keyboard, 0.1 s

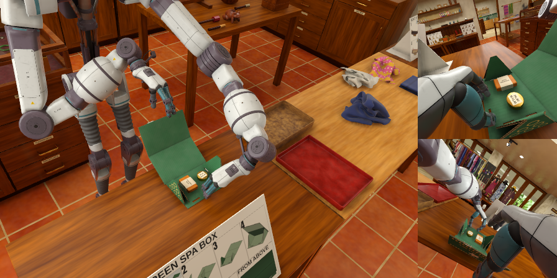R -118 754 978, 23 93 -27, 60 -36 -71, 118, tips 21 -10 153, 30 127 154, 6 129 155. L 103 944 745, -25 95 19, 73 6 68, 45, tips 22 -26 154, 30 -90 155, 6 -91 154. Base. Camera 968, 6 68 73, 100 -9 0

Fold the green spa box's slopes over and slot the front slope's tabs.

R> a12 f10 w12 k2 l1 x20 thumb 0 3 0 index 0 -3 0 middle 0 -3 0 L> x1
